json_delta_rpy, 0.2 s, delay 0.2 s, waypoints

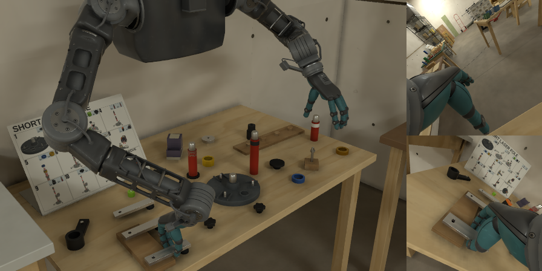R 303 -254 29, 0 0 -100, -100 2 0, 27, tips 15 24 125, 21 67 125, 4 65 125, -12 64 122. L 376 264 281, 0 0 -100, -100 0 0, 96, tips 15 12 123, 21 -106 124, 4 -106 125, -13 -107 122. Base. Camera 1102 -769 805, -71 56 -42, 63 78 -2

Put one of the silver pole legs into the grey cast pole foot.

{"right": {"position": {"x": 0.2, "y": -0.5, "z": 0.8}, "grip": 0.08, "thumb": {"thumb_x": 3.2, "thumb_y": 32.4, "thumb_z": -11.1}, "index": {"index_x": -1.0, "index_y": -18.0, "index_z": -5.5}, "middle": {"middle_x": -0.1, "middle_y": -8.4, "middle_z": -3.2}, "ring": {"ring_x": -0.1, "ring_y": -5.1, "ring_z": -2.1}}, "left": {"position": {"x": 0.3, "y": 0.5, "z": 0.1}}, "base": {"forward": 0.1, "left": 0.1, "turn_left": 0.0}}
